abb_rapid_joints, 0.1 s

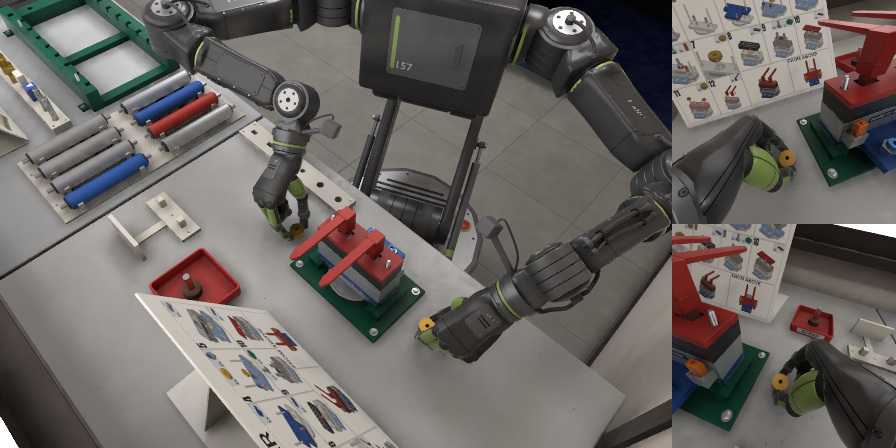R joints 90 53 -96 130 -138 75 -60, 467 -132 19, 18 40 -90, 91 -42 0, 10, tips 15 30 124, 16 64 125, 7 44 66, -10 41 58, -21 40 53. L joints 76 46 -73 85 95 -54 17, 569 139 18, -19 -40 -90, -91 41 1, 9, tips 15 -29 124, 15 -64 126, 7 -44 66, -9 -40 58, -21 -40 53. Torso joints 237. Base. Camera 931 105 757, -55 -19 -81, -34 94 1
T_ROB_R: MoveAbsJ [90.3,52.5,-96.3,130.4,-137.5,74.7,-60.1], vmax, fine, tool0;
T_ROB_R: g_MoveTo 9.6;
T_ROB_R: Set_thumb [14.7,29.5,124.0];
T_ROB_R: Set_index [16.0,64.0,125.2];
T_ROB_R: Set_middle [6.7,44.3,65.8];
T_ROB_R: Set_ring [-9.7,40.5,58.0];
T_ROB_R: Set_little [-21.4,40.4,52.8];
T_ROB_L: MoveAbsJ [75.8,45.7,-72.9,84.8,94.6,-54.1,17.5], vmax, fine, tool0;
T_ROB_L: g_MoveTo 9.3;
T_ROB_L: Set_thumb [14.7,-29.4,124.4];
T_ROB_L: Set_index [15.0,-63.7,125.6];
T_ROB_L: Set_middle [6.6,-43.7,65.6];
T_ROB_L: Set_ring [-9.5,-40.4,57.9];
T_ROB_L: Set_little [-21.3,-40.4,52.7];
Set_torso [236.6];
Set_base [0.0,0.0,0.0];

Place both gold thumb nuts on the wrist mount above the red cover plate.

T_ROB_R: MoveAbsJ [94.1,52.6,-94.8,130.7,-132.6,76.0,-61.5], vmax, fine, tool0;
T_ROB_R: g_MoveTo 0.0;
T_ROB_R: Set_thumb [16.7,46.0,119.1];
T_ROB_R: Set_index [17.7,48.4,120.2];
T_ROB_R: Set_middle [6.6,44.3,63.5];
T_ROB_R: Set_ring [-9.8,40.5,57.8];
T_ROB_R: Set_little [-21.3,41.1,51.2];
T_ROB_L: MoveAbsJ [78.4,45.6,-72.0,85.2,95.2,-56.9,19.0], vmax, fine, tool0;
T_ROB_L: g_MoveTo 0.0;
T_ROB_L: Set_thumb [16.5,-47.2,118.6];
T_ROB_L: Set_index [17.7,-45.7,119.7];
T_ROB_L: Set_middle [6.6,-44.2,63.2];
T_ROB_L: Set_ring [-10.0,-41.2,56.7];
T_ROB_L: Set_little [-21.2,-41.2,51.1];
Set_torso [235.6];
